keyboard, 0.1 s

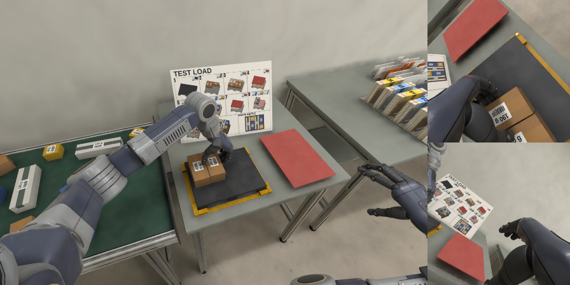R 404 471 270, -22 71 67, -22 -71 67, 96, tips 15 -12 123, 21 106 124, 4 106 125, -13 107 122, -28 104 102. L 1 558 434, -34 94 -11, -89 -35 -30, 61, tips 15 -9 125, 21 -85 126, 4 -85 125, -13 -85 122, -27 -88 109. Base. Camera 642, 0 73 69, 100 0 0

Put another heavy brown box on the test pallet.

L> a1 r10 z16 middle 0 1 0
